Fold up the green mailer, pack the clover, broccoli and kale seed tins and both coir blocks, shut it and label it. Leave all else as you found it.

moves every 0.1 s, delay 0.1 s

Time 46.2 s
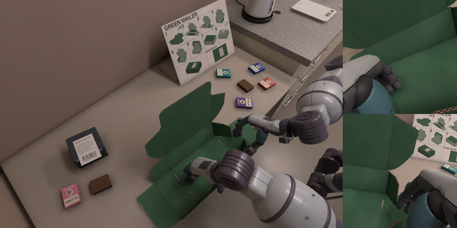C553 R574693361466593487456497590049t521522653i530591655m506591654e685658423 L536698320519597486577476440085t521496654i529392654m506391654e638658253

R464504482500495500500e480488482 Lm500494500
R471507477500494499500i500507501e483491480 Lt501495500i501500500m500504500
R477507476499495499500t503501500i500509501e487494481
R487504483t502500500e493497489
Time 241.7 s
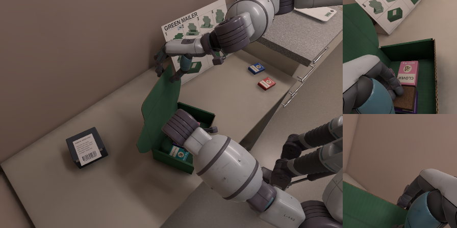C553 R500635394464593494414469540024t522536653i530579655m506581654e613610477 L517690358510599487512485402046t522475653i529409655m506410654e597657273

Rt499504500i500495500m500496500
Rt500504500i500495500m500496500 Li501497500
Rt500505500i500495500m500496500 Lm499487504
Rt500505500i500495500m500496500
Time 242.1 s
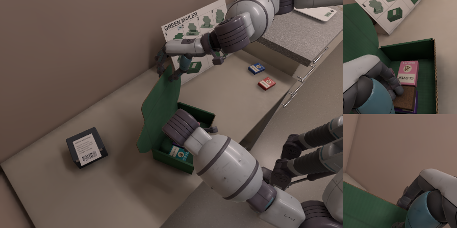C553 R500635394464593494414469540014t521540653i530573655m506576654e613610477 L517690358510599486512485402046t522475653i530408655m506410654e597657273

Rt500505500i500494500m500496501 Lm499486505
Rt500505500i500494500m500496501 Li500499501
Rt500501500i500499500m500495500
Rt500500499m500494499 Li500500501
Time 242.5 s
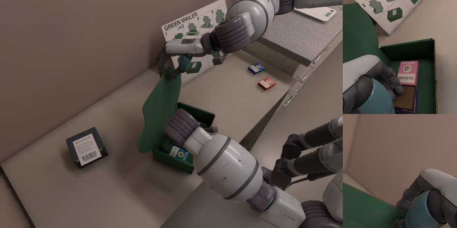C553 R500635394464593494414469540004t521545654i530568656m506571655e613610477 L517690358510599486512485402047t522475653i530407655m506410654e597657273

Rt500505498i500494498m500499499 Lm499485504
Rt501511497i500490497m500499499 Li500501500
Rt502517495i499487496m500498498
Rt502519494i499487495m500496498
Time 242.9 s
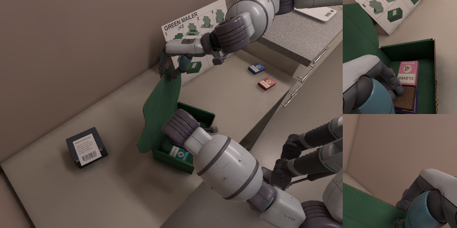C553 R500635394464593494414469540001t521545653i530566655m506567654e613610477 L517690358510599487512485402047t522475653i530407655m506410654e597657273

Li500502499m500484504
Rm501498499
hold
R498503501
Lm500483504
hold
